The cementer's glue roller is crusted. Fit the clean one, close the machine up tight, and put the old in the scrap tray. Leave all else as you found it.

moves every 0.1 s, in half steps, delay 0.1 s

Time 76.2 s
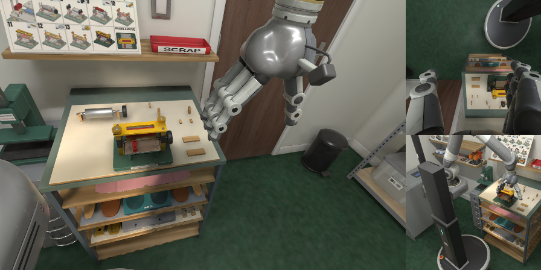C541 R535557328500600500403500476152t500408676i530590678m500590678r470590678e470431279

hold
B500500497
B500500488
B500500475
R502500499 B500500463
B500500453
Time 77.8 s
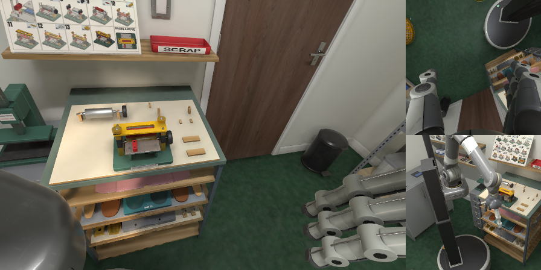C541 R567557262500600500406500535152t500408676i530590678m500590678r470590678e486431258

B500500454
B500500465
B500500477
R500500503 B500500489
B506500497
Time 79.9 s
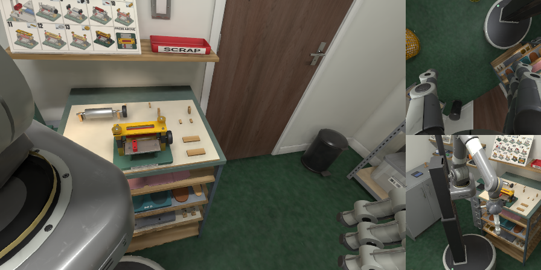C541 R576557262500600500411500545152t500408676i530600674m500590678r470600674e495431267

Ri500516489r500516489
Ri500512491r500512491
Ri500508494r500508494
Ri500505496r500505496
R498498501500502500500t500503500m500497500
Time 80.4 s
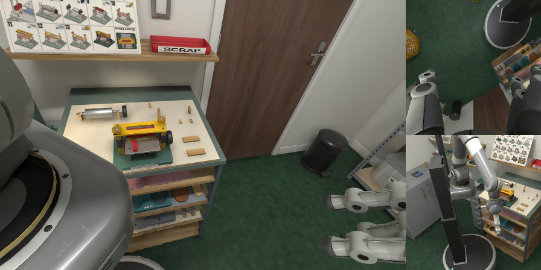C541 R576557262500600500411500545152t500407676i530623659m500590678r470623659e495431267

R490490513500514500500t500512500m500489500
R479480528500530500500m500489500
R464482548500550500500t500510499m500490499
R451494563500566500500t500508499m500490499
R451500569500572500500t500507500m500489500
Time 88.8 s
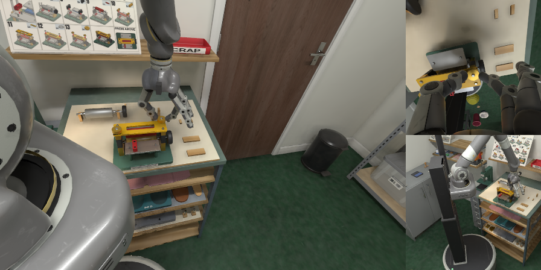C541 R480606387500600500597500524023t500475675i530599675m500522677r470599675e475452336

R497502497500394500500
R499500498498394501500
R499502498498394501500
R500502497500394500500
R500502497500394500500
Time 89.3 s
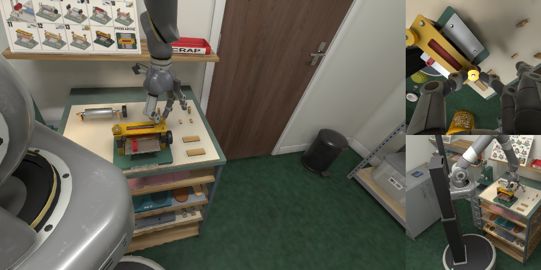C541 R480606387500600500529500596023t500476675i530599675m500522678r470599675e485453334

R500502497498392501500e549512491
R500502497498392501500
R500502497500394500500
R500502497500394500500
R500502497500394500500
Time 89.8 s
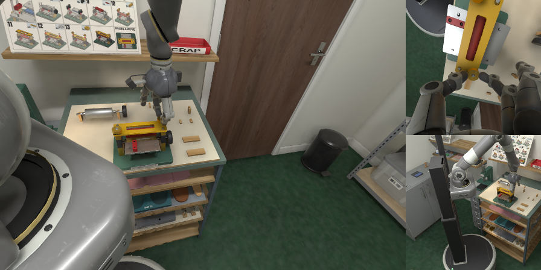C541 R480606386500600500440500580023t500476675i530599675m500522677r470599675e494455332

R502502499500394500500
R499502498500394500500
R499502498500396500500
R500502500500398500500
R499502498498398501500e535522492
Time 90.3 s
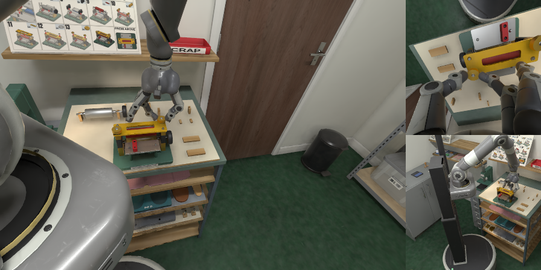C541 R480606386500600501400500491023t500476675i530599675m500522677r470599675e504459329

R499502498500400500500
R500504500500402500500e535524492
R499504498500402500500
R499504498500402500500e533524493
R499504498500408500500e548538489
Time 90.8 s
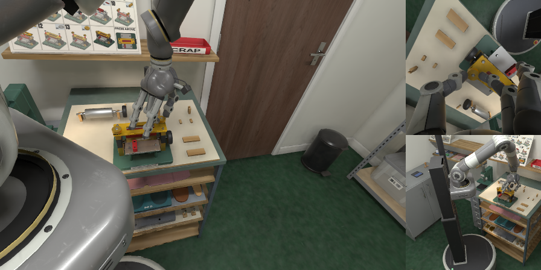C541 R480606386500600501451500413023t500476675i530599675m500522677r470599675e512464327

R500504500500442500500e541536490
R500504500498480501500
hold
R499504498
R499504498500502500500t500510497m500483494
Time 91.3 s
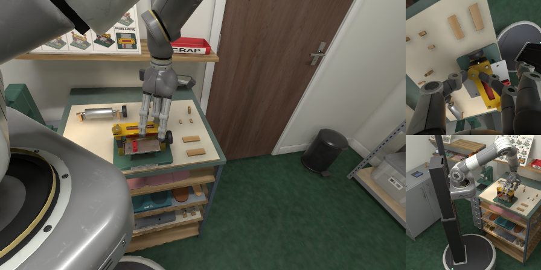C541 R480605386500600500485500401023t500476675i530599675m500522677r470599675e520470325

Rt500504499m500493498
Rt500499500m500501500
Rt500498500m500502500
R499504498499506498500t500497500m500503500
R500504497497544500500t500496500m500503500e463472515
R500502497498586501500t500496500m500503500e425446523
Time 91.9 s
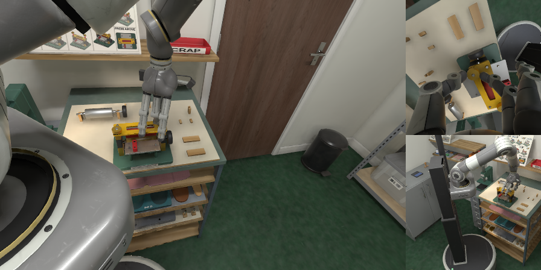C541 R480606386500600500479500402029t500473675i530599675m500525678r470599675e516467326

R500498500500602500500
R500496500500604500500i500510494m500502500r500510494
R503498500500604500500t500499500i500515491m500502500r500515491
R501500502500602500500i500515490r500515490
R498500501500602500500t500499500i500511491r500511491
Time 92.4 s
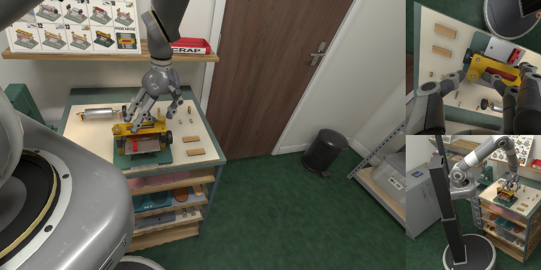C541 R480606386500600500412500453035t500470675i530608670m500528678r470608670e506460329

R500500500500606500500m500501500
R502500499500608500500i500507495r500507495
R502500499500606500500
R499500498498606501500
R500498500498608501500i500505496r500505496
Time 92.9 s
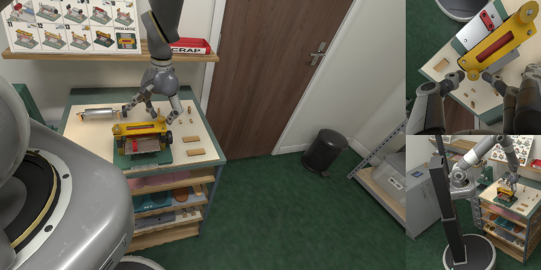C541 R480606386500600500414500551038t500469675i530617664m500530678r470616664e496456331

R500500500499606498500i500505496r500505496
R499500498499606498500i500505496r500505496
R498500501500606500500i500504496r500505496
R500500500500606500500i500503497
R502500499500606500500
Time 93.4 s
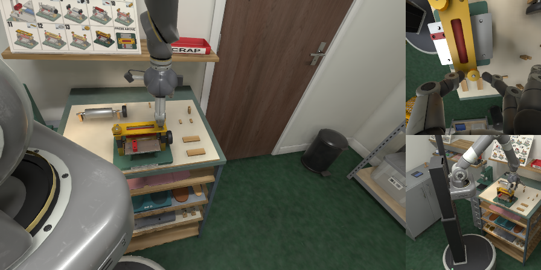C541 R480606386500600500511500599038t500469675i530623659m500530678r470623658e483453335

R499500498500606500500r500502498
R499500498500606500500
R500498500500608500500
R500498500500606500500
R500500500500606500500
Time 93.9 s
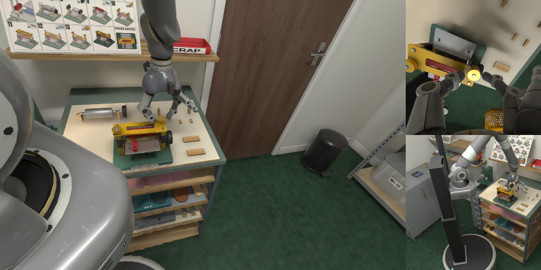C541 R480606386499600500591501541038t500469675i530624657m500530678r470623659e472452336

R500502500499606498500
R500500500499606498500
R500500500500606500500
R500500500500606500500
R500500500499606498500
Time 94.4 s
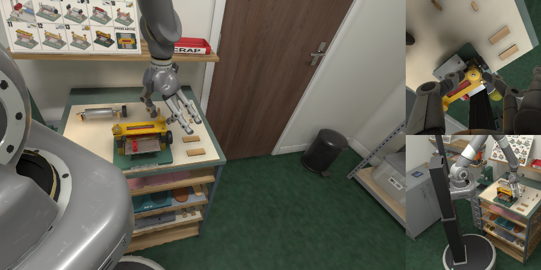C541 R480606386499600500587501451038t500469675i530624657m500530678r470623659e462452338

R500500500500606497500e457506507
R499500498500606497500
R502500499500606500500
R500500500500606500500
R500500500500604500500
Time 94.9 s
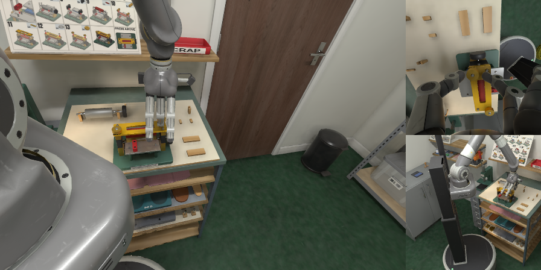C541 R480606386500600500491500400038t500469675i530624657m500530678r470623659e446456341

R500500500500572500500
R500500500500528500500
hold
hold
R500500500500500500500m500499500r500502498
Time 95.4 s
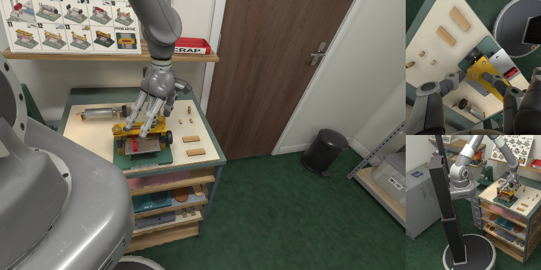C541 R480606386499600500450500413038t500469675i530624657m500530678r470623659e442457341

Rt500504500m500496500
hold
Rm500496500
Rt500503500m500496500
R500500500500492500500t500503501m500496501
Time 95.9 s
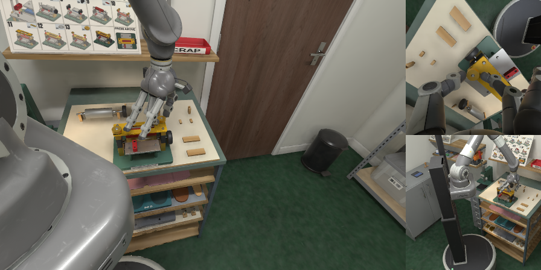C541 R480606386499600500450500413030t500472675i530624657m500525678r470622659e442458341

R502500499500454500500t500503501m500496501
R502500499500412500500t500499500m500495500
R500500500500394500500t500502499m500495498
R500500500500392500500t500508497i500495504m500488495r500499500
R500500500500394500500t500514495i500493506m500481492r500496503
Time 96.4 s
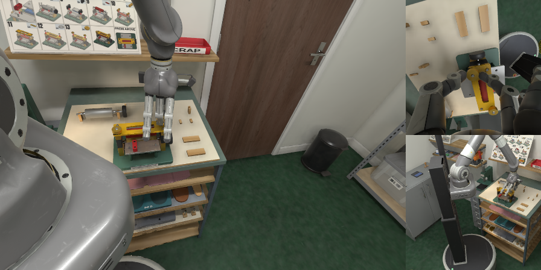C541 R480606386500600500525500403025t500473676i530623658m500521678r470621660e451454340

R500498500500394500500t500516495i500492506m500479491r500493505e551488489
R500498500500392500500i500492506r500494504
R500498500500392500500t500514496i500492506m500479492r500496503
R499498498500394500500i500492505
R499498498501394502500i500492505r500501499
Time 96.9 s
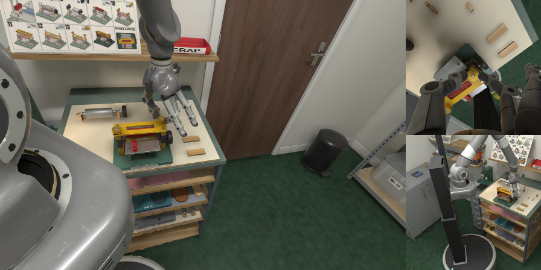C541 R480606386501600500596499472023t500476675i530611667m500521678r470608671e464452338

R499500498498394501500i500492505m500478491
R499500498498394501500i500492505
R499500498500394500500i500492505
R500500497500394500500i500492504
R500500497498394501500
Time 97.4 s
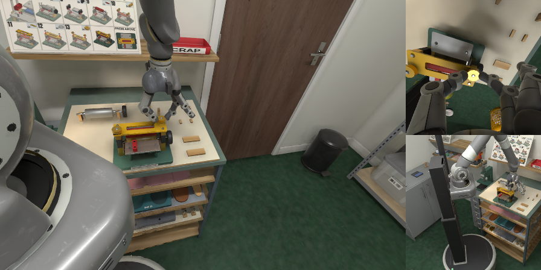C541 R480606386501600500573499569023t500476675i530599675m500522678r470603673e475452336

R499500498498394501500
R500500497500392500500
R500500497500392500500e548508489
R500500497498394501500
R500500497498394501500
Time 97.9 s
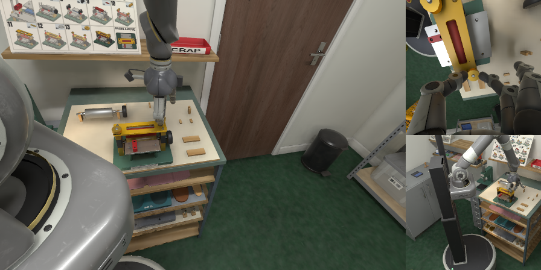C541 R480606387500600500478500597022t500476675i530596676m500522678r470603673e487454333

R500500497500394500500
R500500497500394500500
R500500497500394500500
R502500499498394501500
R502500499498394501500
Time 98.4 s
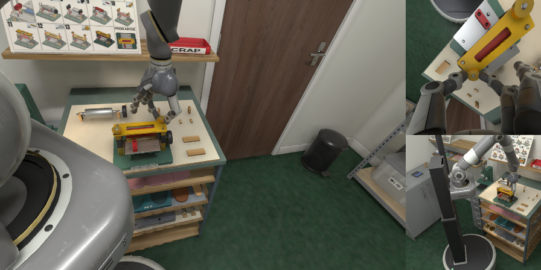C541 R480606386500600500408500540022t500476675i530596676m500522678r470603673e495456331

R500502497500394500500
R500502497500394500500
R502500499500396500500
R502502499500398500500
R500502497500398500500
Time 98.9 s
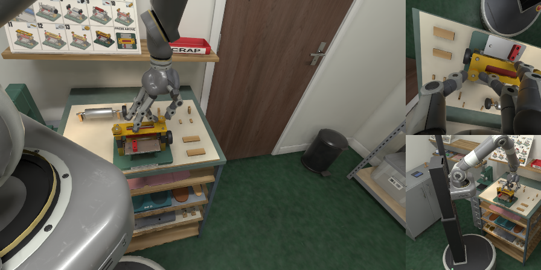C541 R480606386500600500424500435022t500476675i530596676m500521678r470603673e506461329

R499502498500398500500e536522491
R499502498498400501500e563542485
R502500499500430500500e557540484
R502502499500472500500
hold
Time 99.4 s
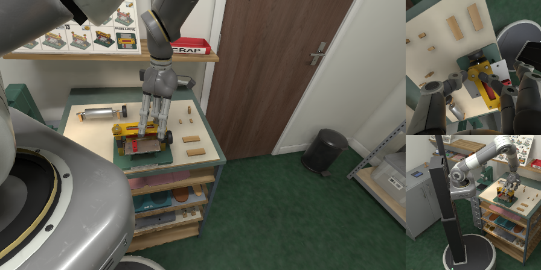C541 R480606386500600500485500401022t500476676i530596676m500521678r470603673e517468326

hold
Rt500508497i500499500m500486495r500503498
Rt500502499i500499500m500496499r500501500
Rt500499500i500501500m500501500
R500500500500508500500t500498500i500501500m500502500
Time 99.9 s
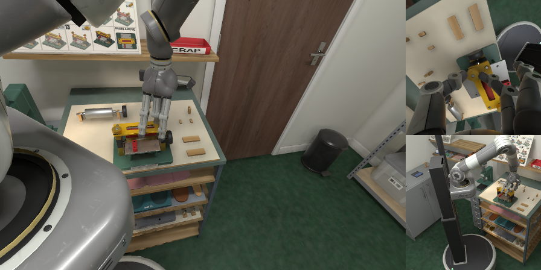C541 R480606386500600500485500401025t500474676i530595676m500522678r470603673e517468326

R499502498500546500500t500497500m500503500r500500501e456470513
R499502498500588500500t500495500i500503498m500506500r500502499e419446525
R497498503500604500500t500494500i500516491m500506500r500511492e428456520
R500496503500604500500t500495500i500517490r500509494
R504498499500604500500t500498500i500516490r500514489
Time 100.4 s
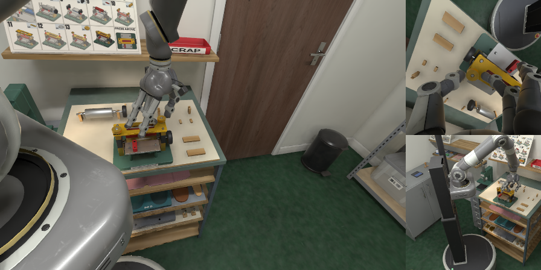C541 R480606386500600500421500438038t500468676i530609669m500529678r470609670e503459330

R502498499500606500500i500514490r500510492
R497500500500606500500t500501500i500511492
R498500501500606500500i500507494r500506495
R503500500500606500500
R502498499500608500500i500502498
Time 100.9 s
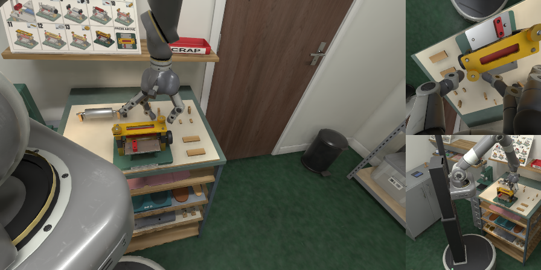C541 R480606386500600500407500536039t500468676i530622660m500529678r470615665e493455332

R499500498500608500500i500504496r500505496
R500500500500606500500r500505496
R500500500500606500500r500505496
R500500500500606500500r500505496
R499500498500606500500r500505496
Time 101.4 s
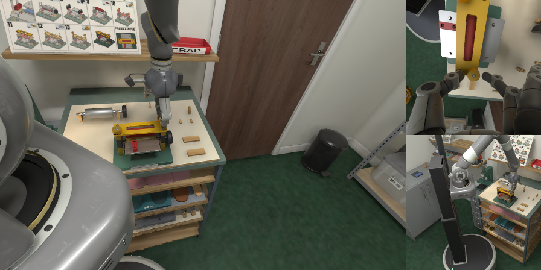C541 R480606386500600500484500599038t500468676i530622659m500529678r470620661e482453334

R500498500500606500500r500505496
R500500500500606500500
R500500500500606500500
R500500500500606500500r500502498
R500500500500606500500
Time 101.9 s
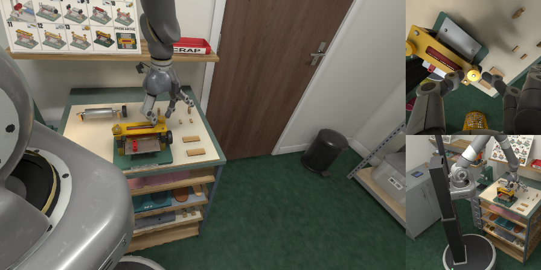C541 R480606386500600500570500572038t500468676i530622659m500529678r470623659e473452336

R500500500500606500500
R500500500500606500500
R500500500500606500500
R500500500499606498500
R499500498499606498500e458506506
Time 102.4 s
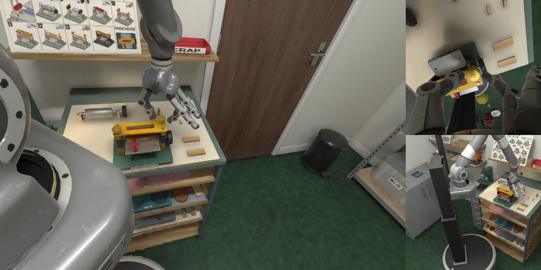C541 R480606386500600500597500476038t500468676i530622659m500529678r470623659e462452338

R499500498500606500500
R502500499500606500500
R500500500500606500500
R498500501500606497500
R500500500499606498500
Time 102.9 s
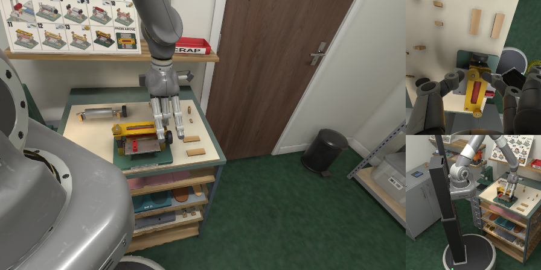C541 R480606386499600500529500404038t500468676i530622659m500529678r470623659e450455340

R500500500500606500500
R500500500502602499500
R502500499499564498500
R500500500500522500500
R501500502500502500500
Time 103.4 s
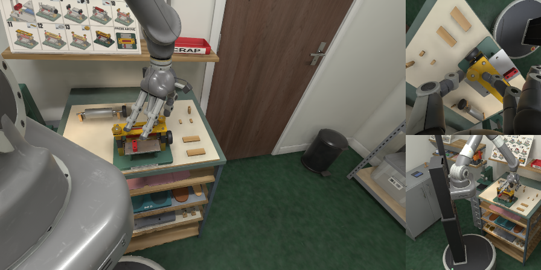C541 R480606386500600500450500414038t500468676i530622659m500529678r470623659e436460342

R502500499
Rt500503500i500503497m500497500r500502498
Rt500505500m500495500
Rt500505500m500495500
Rt500505500m500495500
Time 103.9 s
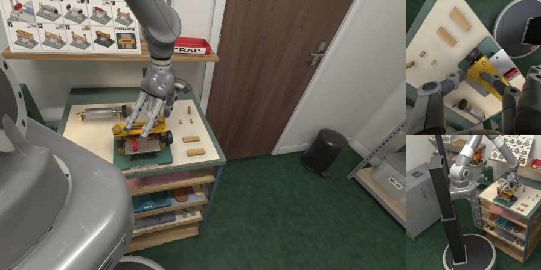C541 R480606386500600500450500413032t500471676i530621660m500526678r470622659e436460342

Rt500505500m500495500
Rt500500501m500495500
R500500500500496500500t500502499m500497499
R500500500500458500500t500508497i500501499m500489496r500500499
R500500500500416500500t500513495i500497502m500482492r500496503
R502500499500396500500t500515495i500493505m500479492r500493506
